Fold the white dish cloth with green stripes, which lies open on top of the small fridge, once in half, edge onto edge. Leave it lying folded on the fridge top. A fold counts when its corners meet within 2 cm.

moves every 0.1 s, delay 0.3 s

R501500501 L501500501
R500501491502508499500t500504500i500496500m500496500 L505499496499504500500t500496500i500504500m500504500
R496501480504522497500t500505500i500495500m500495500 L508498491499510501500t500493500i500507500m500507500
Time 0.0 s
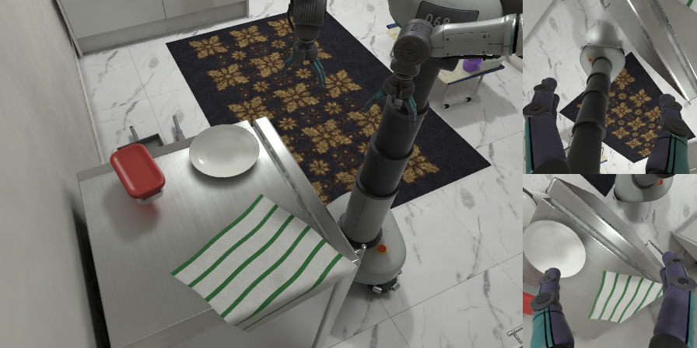C552 R523648440500600500593500464083t500450596i508549597m492549597e529550453 L566643404500600500406500535083t500550596i508451597m492451597e617582391

R492501470506534495500 L511496487498515501500t500490500i500510500m500510500
R492501463507542493500t500504500i500496500m500496500 L514494485497519501500t500490500i500510500m500510500
R493501461505545492500t500504500i500496500m500496500 L516494485497520502500t500491500i500511500m500511500
R493501461504545492500t500502500i500499500m500499500 L515494486497520502500t500493500i500511500m500511500
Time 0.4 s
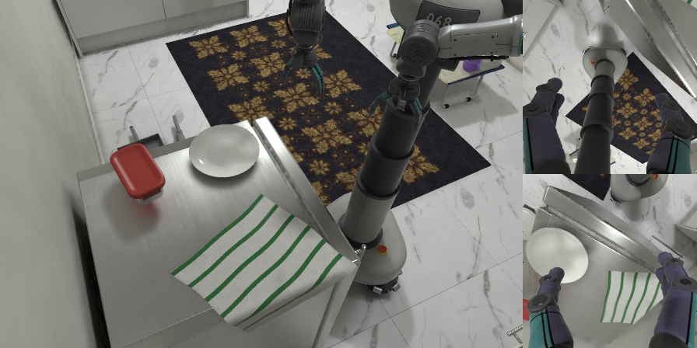C552 R522648434503600504584499445079t500454596i508545597m492545597e528552452 L568642401499600499410499544077t500545596i508456597m492456597e620582390

R494501463502544491500t500512501i500490501m500490501 L514495488498520502500t500494500i500511500m500511500
R494501465500543491500t500499500i500499500m500499500 L512496489498520502500t500495500i500511500m500511500
R494501467499543492500t500503500i500497500m500497500 L511496491498520503500t500494500i500511500m500511500
R494501468498542492500t500496499i500503499m500503499 L510496491498520503500t500493500i500505500m500505500
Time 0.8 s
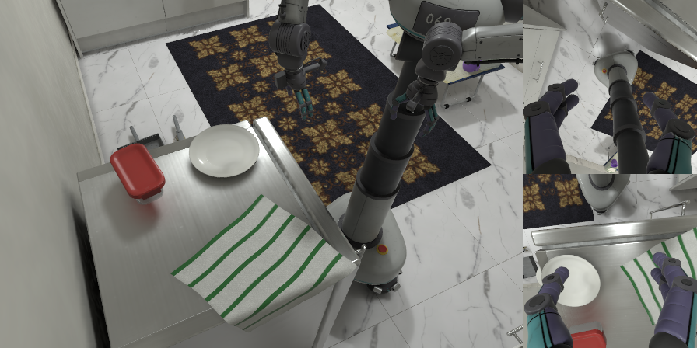C552 R519648417519598505533499405071t500458596i508541597m492541597e523559446 L574640395496600496427500568053t500534596i508469597m492469597e628581387

R495501468497542493500 L510497492498520503500t500492500i500505500m500505500
R495501469496542493500 L509497492498520503500t500492500i500504500m500504500
R495501469495542494500 L508497493499520503500t500495500
R495501468495542495500i500501500m500501500 L508497493499520503500t500494500
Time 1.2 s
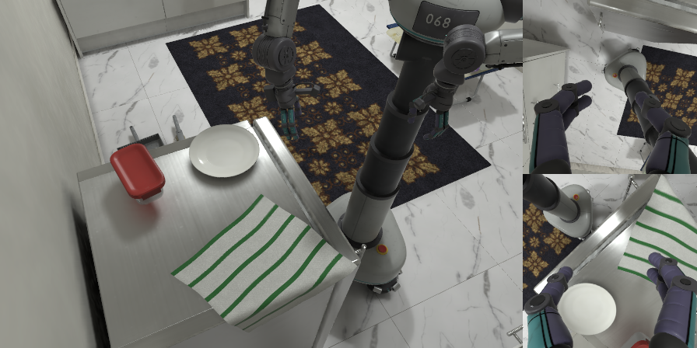C552 R517649402529595488470497405066t500461597i508538597m492538597e520565442 L579638390490599495450499587036t500527597i508479597m492479597e636581386

R495501468494542497500 L508497493499519503500t500494499i500504499m500504499
R495501467494542498500 L508497493499519503500t500497500i500500499m500500499
R496501466495541499500 L507498494500519503500t500499500
R496501465495541500500 L507498495500518503500i500499500m500499500
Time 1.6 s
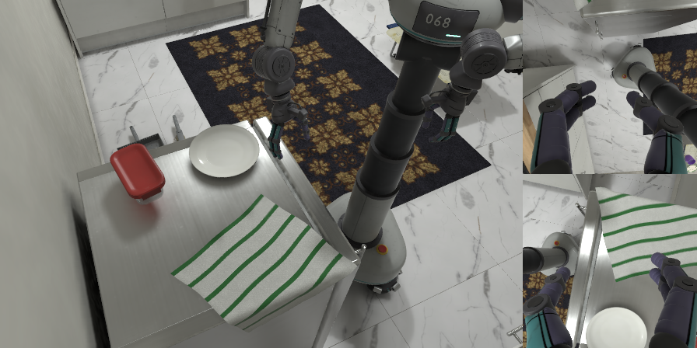C552 R515649387522591465419497441070t500459596i508540597m492540597e521568438 L582637386484599497477500597025t500519597i508483597m492483597e643583385

R494501463496541501500 L506498495500518503500
R492502461497541501500 L505498496500518503500
R495501460497537501500 L505499496500516503500
R498499464498531501500 L504499497500513502500
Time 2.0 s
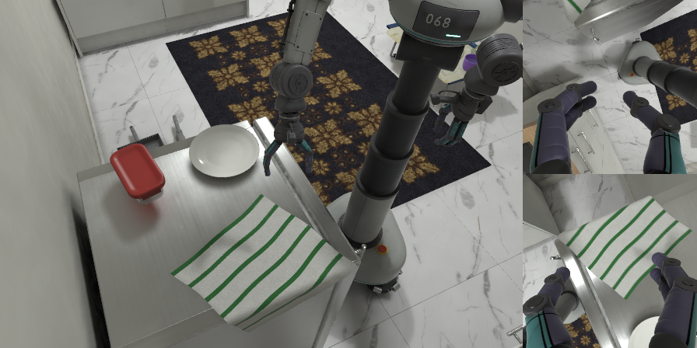C552 R512650371497588452400496499070t500459596i508540597m492540597e529571430 L585636383479598501505500600022t500517596i508483596m492483596e648585385

R499499471499526501500 L503499499501511501500
R501500484499516501500 L502499501501507501500
hold
hold
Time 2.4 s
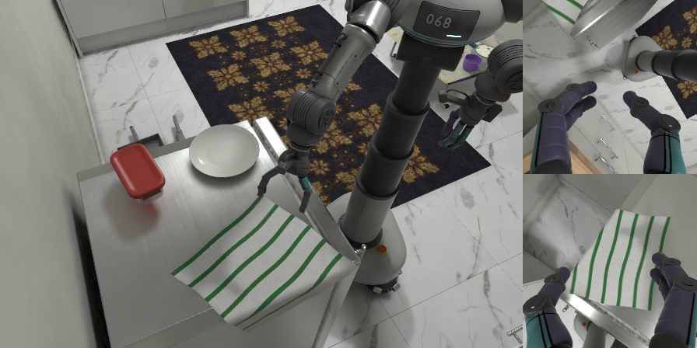C552 R509650354472587458412495548070t500459596i508540597m492540597e549587417 L587635381477597506527500596022t500517596i508484596m492484596e652587385

hold
hold
L500500501
R500500504 L500501501
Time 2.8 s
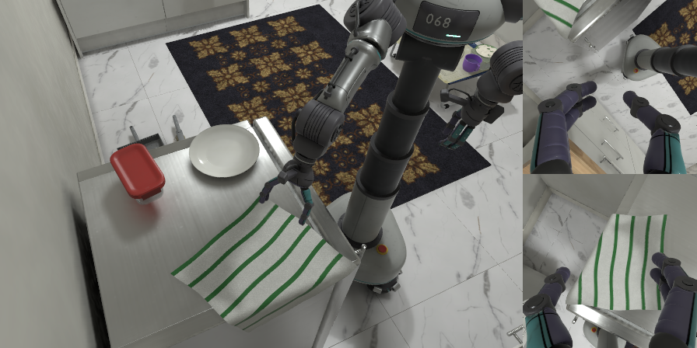C552 R510650351468586460417495556070t500459596i508540597m492540597e550596415 L587635381476597508531500595022t500517596i508484596m492484596e653587385

R501503504e496511500 L500504502e497507499
R501509504e497516500 L501509502e498512499
R501514504e496520500 L501514501e498517499
R501518504e495523500 L500519501e498520499
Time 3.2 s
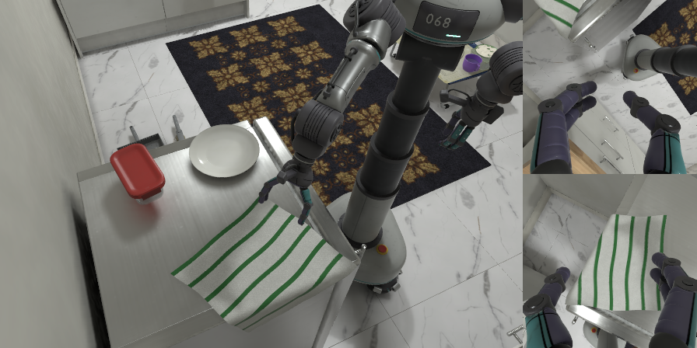C552 R509651351468586460417495556070t500459596i508540597m492540597e550596415 L587635381476597508530500595022t500517596i508484596m492484596e652587385

R501523504e495527500 L500524502e497522499
R501521504e495526500 L501522502e498521499
R501518504e495524501 L501519501e498519499
R501515504e496521501 L501516501e498517500
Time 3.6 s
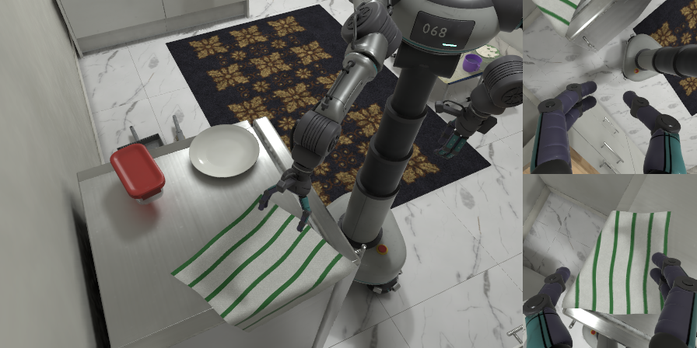C552 R509658351468586460417495556070t500459596i508540597m492540597e550602415 L587643381476597508530500595022t500517596i508484596m492484596e652593384

R501518504e496524501 L500518502e497520500
R501520504e496526500 L500520502e498523500
R501522504e496528500 L501523502e498525499
R501519504e496525500 L501520501e498522499
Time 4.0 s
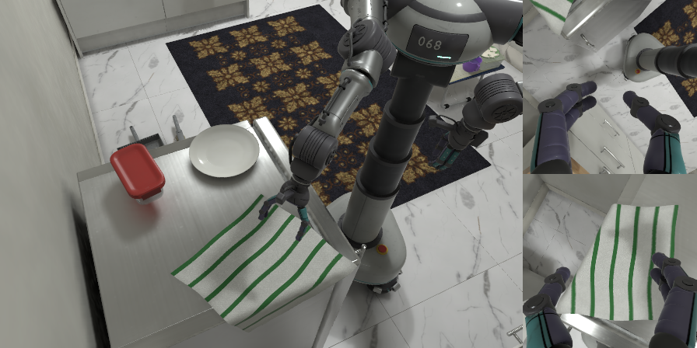C552 R509666351468586460417495556070t500459596i508540597m492540597e550610415 L587651381476597508530500595022t500517596i508484596m492484596e652601384

R502517503e496523500 L501518501e497519500
R501519504e496525501 L500520502e498521500
R501521504e496527500 L500522502e498524499
R501518503e496524500 L500518501e498521499
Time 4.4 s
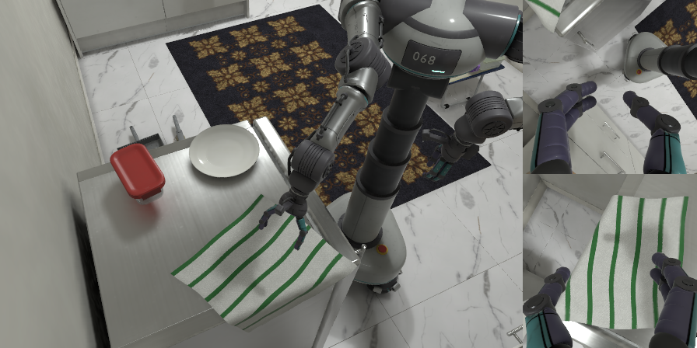C552 R509675351468586460417495556070t500459596i508540597m492540597e550619415 L587660381476597508530500595022t500517596i508484596m492484596e652611384

R501516503e496522500 L501517501e498518500
R501518504e496524500 L501519502e498521500
R501521504e497526500 L501522502e497524500
R501522504e496527500 L500523501e498525499
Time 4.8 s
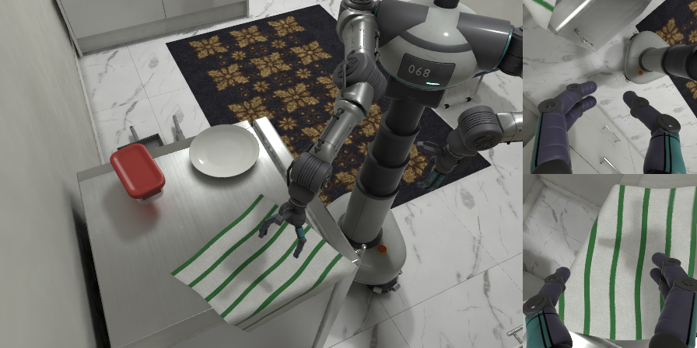C552 R509683351468586460417495556070t500459596i508540597m492540597e549628415 L587667381476597508530500595022t500517596i508484596m492484596e652619384

R502521504e496526500 L500521501e498523499
R501519503e496525500 L501520502e498521500
R501520503e496526500 L501521502e498522500
R501521504e497527500 L500522501e498524499
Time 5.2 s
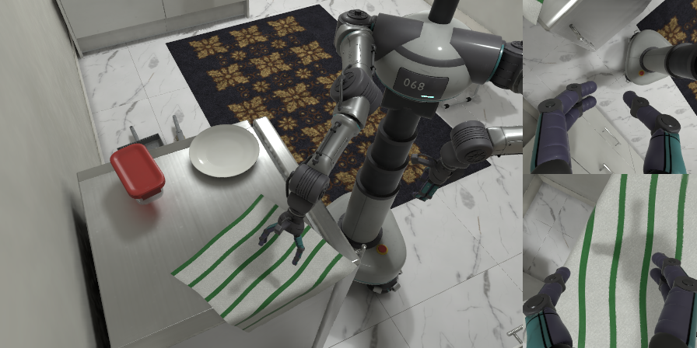C552 R509693351468586460417495556070t500459596i508540597m492540597e549637415 L587678381476597508530500595022t500517596i508484596m492484596e652628384

R501519504e497524500 L500520501e498522499
R501515503e497521500 L501515501e498518500
R501510503e497517500 L501510502e499515500
hold
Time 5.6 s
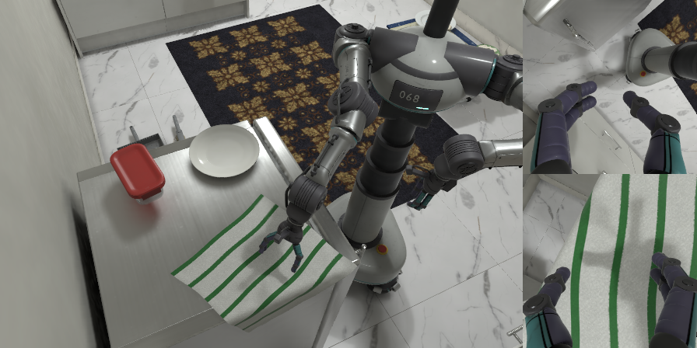C552 R509702351468586460417495556070t500459596i508540597m492540597e549646415 L587687381476597508530500595022t500517596i508484596m492484596e652637384

L500501501
hold
hold
hold
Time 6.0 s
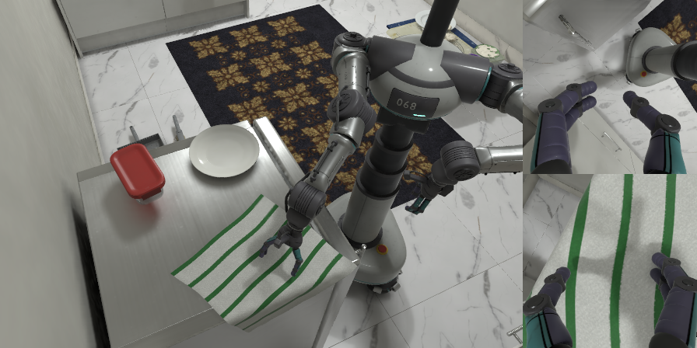C552 R509705351468586460417495556070t500459596i508540597m492540597e550651415 L587690381476597508530500595022t500517596i508484596m492484596e652643384

R501500504
R501503504
R501505504
R500507504
R500509504500501500500
R501510504
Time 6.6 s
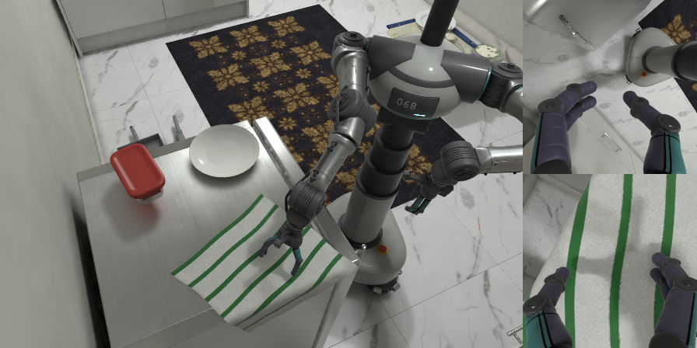C552 R509706351468586460417495556070t500459596i508540597m492540597e550651415 L587690381476597508530500595022t500517596i508484596m492484596e652643384

R501509504
R501508504
R501509504
hold
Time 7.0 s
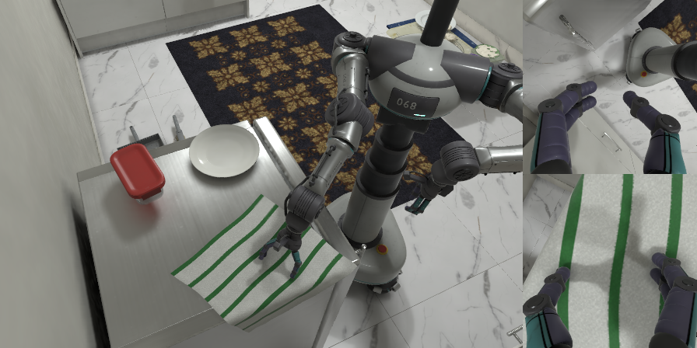C552 R509709351468586461418495557070t500459596i508540597m492540597e549654415 L587690381476597508530500595022t500517596i508484596m492484596e652643384

R501507505
R501506505
R501504505m500498501
hold
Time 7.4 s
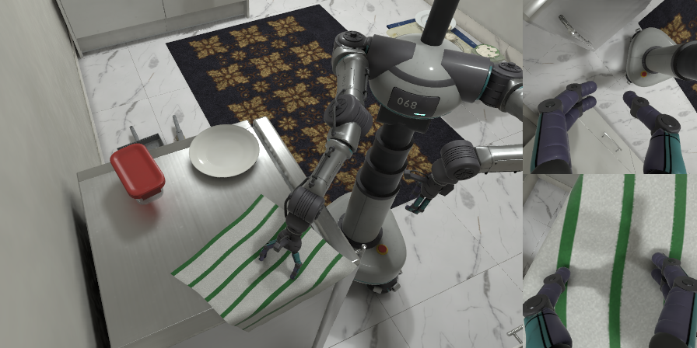C552 R509711351468585459418496556070t500459596i508540597m492541596e548655416 L587690381476597508530500595022t500517596i508484596m492484596e652643384

R501503504
hold
R501502505
hold
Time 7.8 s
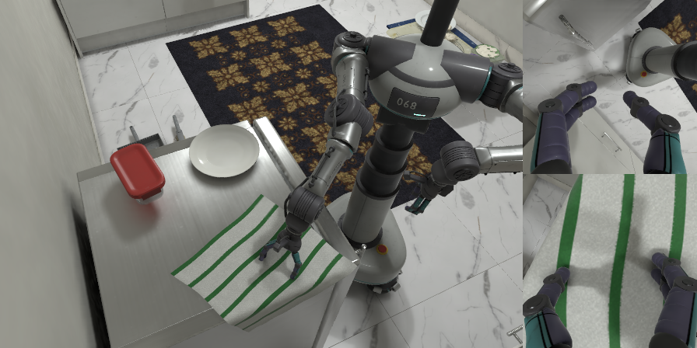C552 R509711351468586460418495557070t500459596i508540597m492541597e549655415 L587690381476597508530500595022t500517596i508484596m492484596e652643384

Rm500498500
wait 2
R501502506500496500500t500498501i500502500m500501501
R502502509500491500500
R502502512501488500500
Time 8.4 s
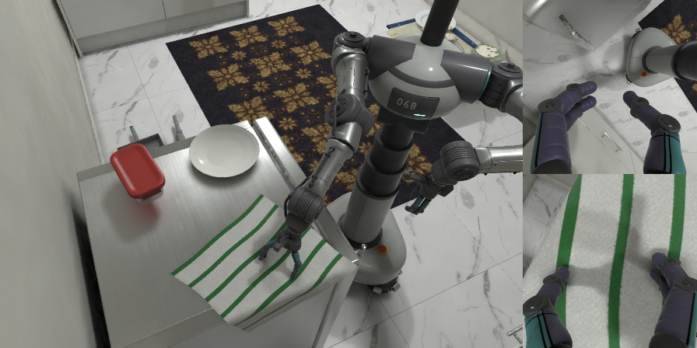C552 R509711351468586460418495557071t500458596i508540597m492540597e549654415 L587690381476597508530500595022t500517596i508484596m492484596e652643384

R502503513501486500500m500502500
R502503513500485500500
R502503513500485500500t500501500m500503499
R502503513501485500500m500503499
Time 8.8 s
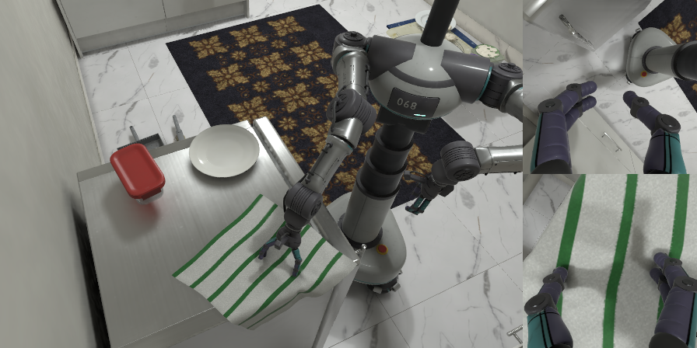C552 R510711353471586457413495550073t500456597i508542597m492540597e549650416 L587690381476597508530500595022t500517596i508484596m492484596e652643384

R502503513501485500500t500502500m500503499
R502502511500488500500t500503500
R502502508500491500500t500504500
R501499506
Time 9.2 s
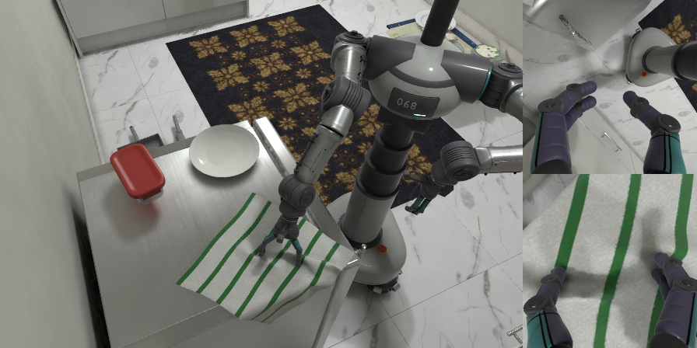C552 R510711357481586452404495528076t500455596i508542597m492542597e544642417 L587690381476597508530500595022t500517596i508484596m492484596e652643384

R501494504501497501500t500503501
R501486503m500499500
R501481503t500500501
R501486503t500499500
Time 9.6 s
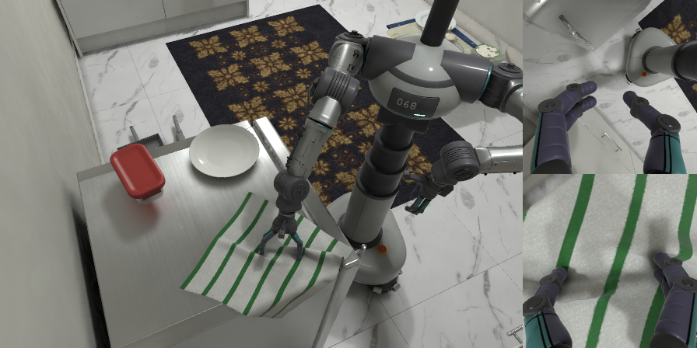C552 R511711360488586450401495515075t500457596i508542597m492543596e539639420 L587690381476597508530500595022t500517596i508484596m492484596e652643384

hold
hold
hold
hold
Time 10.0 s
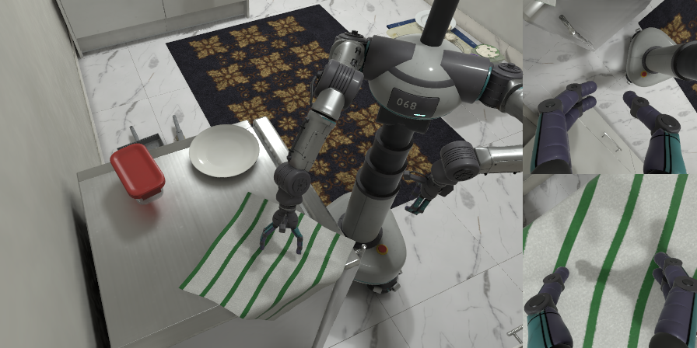C552 R511705360488586450401494514073t500458597i508542597m492543596e541635420 L587690381476597508530500595022t500517596i508484596m492484596e652643384

hold
R501500503
hold
R501499503
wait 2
R498494510504511498500t500501500i500499500m500498500 L493504499499500502500
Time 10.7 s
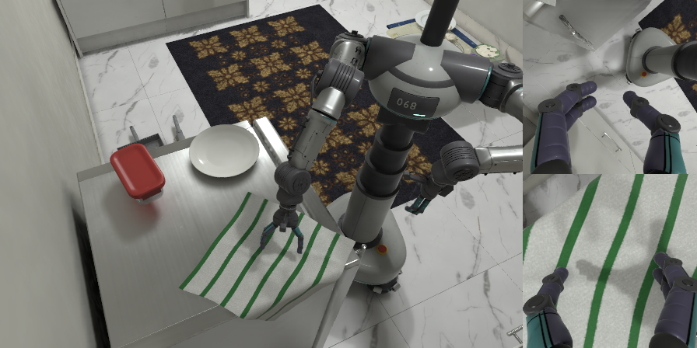C552 R511705360488586450401494514074t500457596i508542597m492542596e541634421 L587690381476597508530500595022t500517596i508484596m492484596e652643384

R495488517508522497500t500504500i500495500m500494500 L485507497499500503500
R493484520510529495500t500508500i500492500m500491500 L481508495499500504500
R492486522510532494500t500510500i500490500m500490500e514504497 L478508494499500505500
R491491523510532493500t500509500i500489500m500489500e503505499 L478507494499500505500
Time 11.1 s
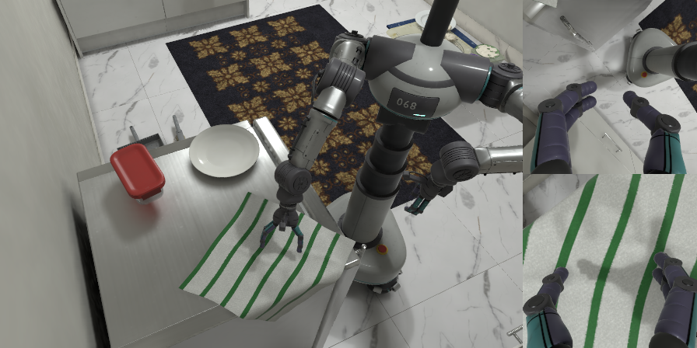C552 R511704361486587453402495520073t500458596i508542597m492542596e543633420 L585691381475597507530500595022t500517596i508484596m492484596e651643384

R491496523508532492500t500506500i500489500m500489500e496506499 L479505495499501504500
R492499522507532492500t500505500i500488500m500488500e491508497 L480504495499501504500
R492501521506532491500t500505500i500488500m500489500e490510498 L480504495500500504500
R491500521505533491500t500507500i500495500m500495500 L480503494500500504500
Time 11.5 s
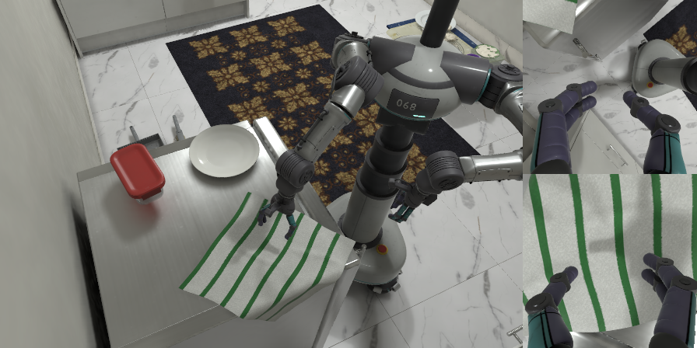C552 R507698370478594475420497559053t500467596i508532597m492531596e550633419 L576694378469595506530503595022t500517596i508484596m492484596e645646383

R492500522504532490500t500508500i500495500m500496500 L480503495499501504500
R492500522502531491500t500505500 L480502495499501504500
R492500521501530492500t500505500i500498500 L480503495499500503500
R492499520500529493500t500505499i500496499m500497500 L481504495499500503500
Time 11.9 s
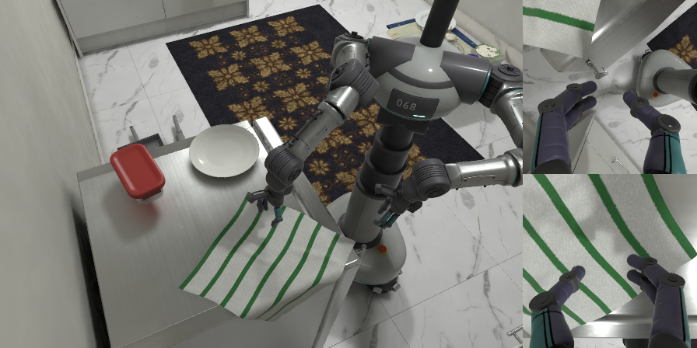C552 R503698378482598492450498587036t500473596i508520597m492520597e547635419 L569696375465593506531505595022t500517596i508484596m492484596e638649383

R493501521499527495500t500514495i500489497m500489497 L481505495
R493506522499525497500t500503499i500499500m500499500 L481510495499501502500
R492513522499523498500t500498501i500503501m500503501 L480515495
R493517519499520498500i500506501 L482517496499500501500
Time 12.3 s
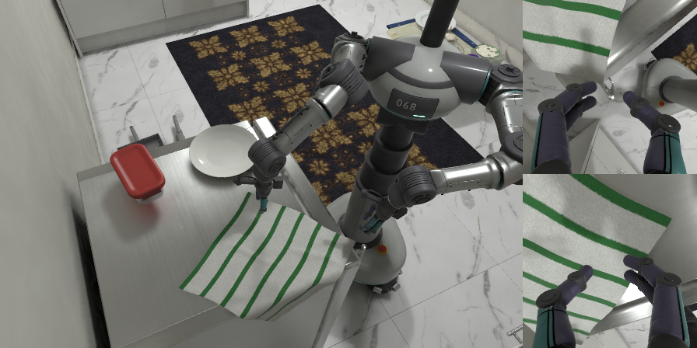C552 R499698387495600501499498600025t500481596i508516597m492517597e542634420 L559697371460591505531508595022t500517596i508484596m492484596e630652384

R495517516499516499500 L486515498
R498510510499509500500m500501500 L493509499499500501500
R500504505
L501500502
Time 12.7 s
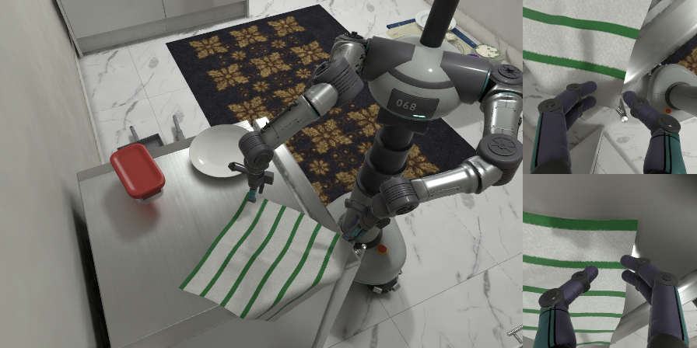C552 R496703395499600501533499594021t500484596i508515597m492516597e539634421 L550703368458591505532509594022t500517596i508484596m492484596e620656387

hold
hold
hold
R501499501 L502499502
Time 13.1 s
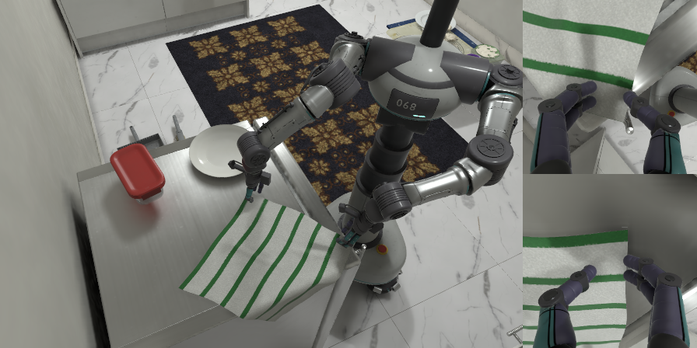C552 R495706398499600500540500591023t500483596i508517597m492517597e538635421 L548706368457590504532510594022t500517596i508484596m492484596e617658388

R501499500 L502499503
L502499503
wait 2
R502503501500501500500 L501502502500500501500
R504507501500504499500 L501507501501502504500
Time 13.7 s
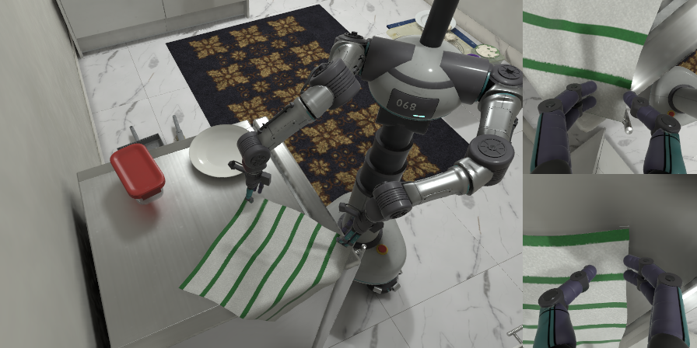C552 R495706397499600500540500592023t500483596i508517597m492517597e539635421 L548705368457590504532510594022t500517596i508484596m492484596e618658388

R505510501499504499500 L502510500501503505500
R503508501 L502510500
R501504501500501500500 L501506502
hold
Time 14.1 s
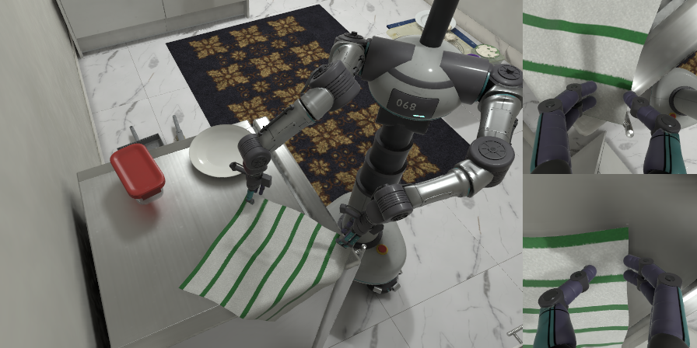C552 R496708397500600500543500590023t500483596i508517597m492517597e539636421 L548707368454589506533511594022t500517596i508484596m492484596e618659388

R501502502 L501501502
hold
L502501502
R501501501 L502501502
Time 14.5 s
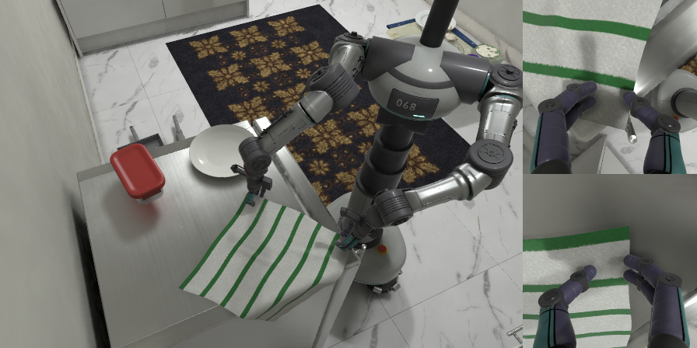C552 R496710397500600500544500590023t500483596i508517597m492517597e538637420 L548710368453588506534511594022t500517596i508484596m492484596e619662388

R501502501 L501501502
R500502502 L501501502
R500502502
hold
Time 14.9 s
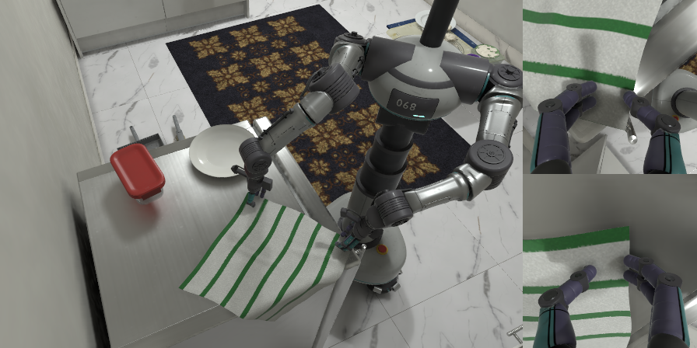C552 R496710397500600500544500590023t500483596i508517597m492517597e538638420 L548710368453588506534511594022t500517596i508484596m492484596e619662388

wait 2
L501501502
R501502501
Ri500500501m500501500 L501501502
R501503501 L501501501
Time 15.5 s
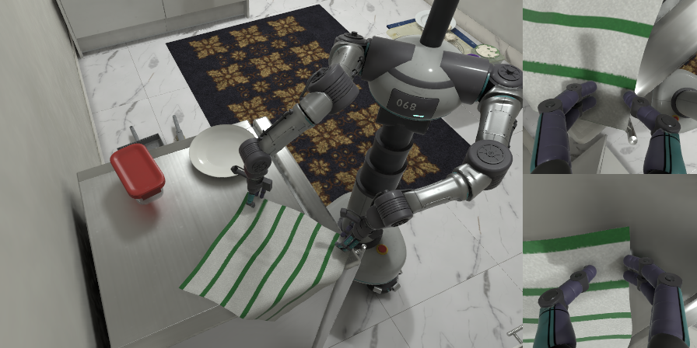C552 R496711397500600500544500590023t500483596i508517596m492516597e538638420 L548711368453588506534511594022t500517596i508484596m492484596e619662388

L501502501
hold
hold
Rm500500501
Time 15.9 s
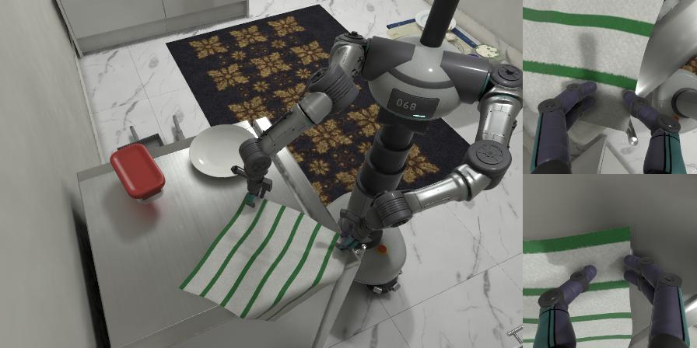C552 R496711397500600500544500590023t500483596i508517597m492517596e538638420 L548711368453588506534511594022t500517596i508484596m492484596e619663388

L501501502
Rt500499500 L501502502
Rm500501501
R501502501 Lt500502499
R501503501 L501502501t500502500
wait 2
Rt500503500i500497500m500497500 L501502502t500499501i500502500m500502500
Rt500505500i500495500m500495500 L501502502498500500500t500497501i500504500m500504500
Rm500495500 L501502501497500500500i500504500
